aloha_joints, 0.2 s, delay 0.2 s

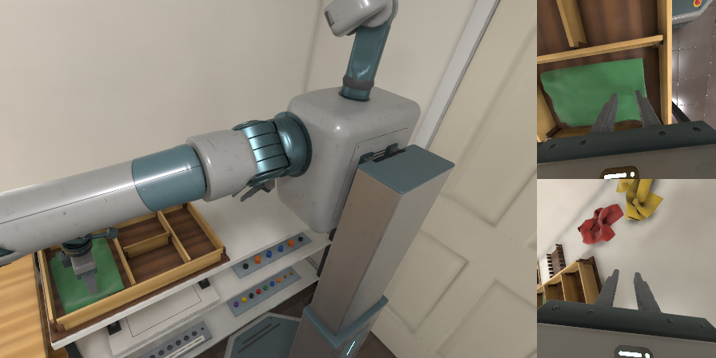R joints 2 9 -30 123 10 -85 -110, 494 -28 79, 47 33 -82, -43 -72 -54, 34. L joints 46 84 -88 108 -114 47 -58, 384 561 45, 8 0 -100, -100 1 -8, 40. Torso joints 869. Base. Camera -319 550 855, 62 -56 -56, -60 -79 12
[0.795, 1.475, -1.542, 1.883, -1.990, 0.826, -1.004, 0.31, 0.042, 0.152, -0.527, 2.145, 0.173, -1.483, -1.916, 0.27, 0.869, 0.000, 0.000, 0.000]

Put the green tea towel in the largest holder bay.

[0.749, 1.509, -1.564, 1.926, -2.046, 0.768, -0.957, 0.31, 0.043, 0.151, -0.527, 2.144, 0.172, -1.483, -1.916, 0.27, 0.869, 0.000, 0.000, 0.000]
